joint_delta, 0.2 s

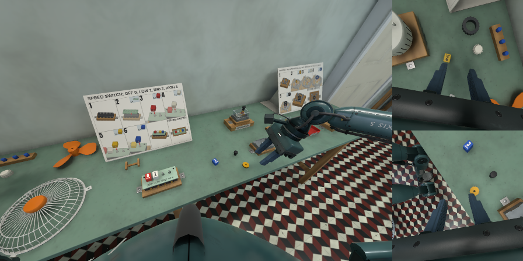R joints 104 72 -112 115 -72 64 -49, 401 -253 128, 2 40 -92, 100 -7 -1, 42. L joints 37 93 -45 77 -109 72 69, 362 721 133, 9 41 -91, 98 -20 1, 40. Torso joints 354. Base. Camera 113 -3 511, 75 -3 -66, -4 -100 0

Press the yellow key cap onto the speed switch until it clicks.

R500501500500500500500500 L500501500501500500501500 B497518500
